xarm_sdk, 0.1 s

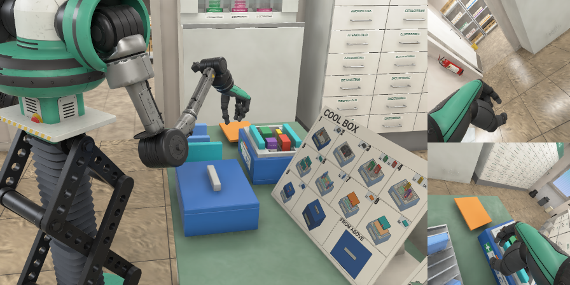R 456 -250 155, 1 2 -100, 98 -21 0, 32, tips 15 24 124, 24 70 125, 6 70 125, -10 41 64, -21 39 59. L 381 545 172, 0 0 -100, -70 -71 0, 11, tips 16 -28 124, 15 -66 126, 6 -43 74, -10 -40 66, -21 -40 60. Base. Camera -587 -923 630, 74 53 -41, 59 -81 1
right.set_servo_cartesian([455.5, -249.9, 155.5, 180.0, -1.2, 77.7])
right.set_gripper_position(279)
right.move_thumb(14.8, 23.8, 124.5)
right.move_index(23.7, 70.4, 125.0)
right.move_middle(6.3, 70.3, 125.2)
right.move_ring(-9.9, 40.6, 63.8)
right.move_little(-21.5, 38.7, 59.3)
left.set_servo_cartesian([380.6, 544.9, 171.6, 179.8, -0.1, -44.4])
left.set_gripper_position(101)
left.move_thumb(15.6, -28.0, 124.0)
left.move_index(15.4, -65.8, 125.8)
left.move_middle(6.3, -43.1, 73.7)
left.move_ring(-9.8, -40.4, 65.8)
left.move_little(-21.2, -39.5, 59.6)
base.move(0.0, 0.0, 0.0)

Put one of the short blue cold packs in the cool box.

right.set_servo_cartesian([452.7, -210.6, 155.2, 180.0, -1.2, 93.2])
right.set_gripper_position(286)
right.move_thumb(14.8, 23.1, 124.5)
right.move_index(23.7, 70.5, 125.0)
right.move_middle(6.3, 69.9, 125.2)
right.move_ring(-9.9, 40.7, 65.2)
right.move_little(-20.8, 39.1, 59.6)
left.set_servo_cartesian([380.8, 544.8, 171.9, 179.8, -0.1, -44.4])
left.set_gripper_position(96)
left.move_thumb(15.5, -28.2, 123.8)
left.move_index(15.3, -65.5, 125.8)
left.move_middle(6.3, -43.2, 73.9)
left.move_ring(-9.8, -40.2, 65.4)
left.move_little(-21.1, -39.5, 59.7)
